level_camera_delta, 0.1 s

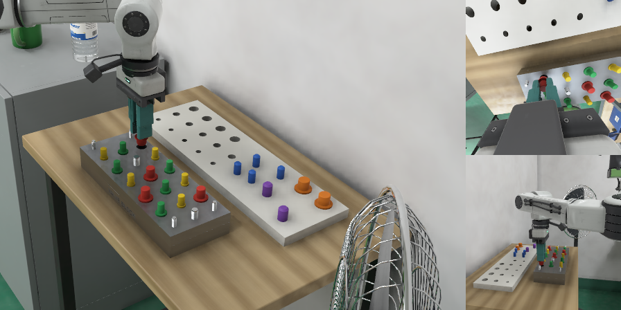R -138 676 1145, 0 100 0, 59 0 -81, 15. Base. Camera 1560, 3 54 84, 100 -5 0

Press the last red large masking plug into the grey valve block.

R500502499500500500485 B500500500
